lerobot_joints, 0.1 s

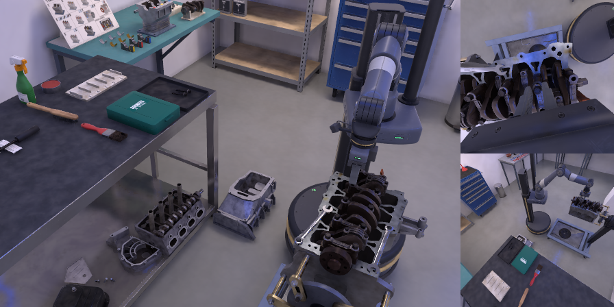R joints 14 54 43 0 83 -91, 650 -149 1030, 0 0 -100, -97 23 -1, 22. Torso joints 530. Base. Camera 1714 -376 1864, -80 -10 -60, -14 99 2
{"j1.pos": 14.1, "j2.pos": 53.8, "j3.pos": 43.2, "j4.pos": -0.1, "j5.pos": 82.7, "j6.pos": -90.7, "grip.pos": 20, "t1.pos": 530.0, "forward.pos": 0.0, "left.pos": 0.0, "turn_left.pos": 0.0}

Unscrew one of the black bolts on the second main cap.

{"j1.pos": 14.0, "j2.pos": 53.8, "j3.pos": 43.1, "j4.pos": -0.2, "j5.pos": 82.9, "j6.pos": -63.7, "grip.pos": 20, "t1.pos": 530.0, "forward.pos": 0.0, "left.pos": 0.0, "turn_left.pos": 0.0}
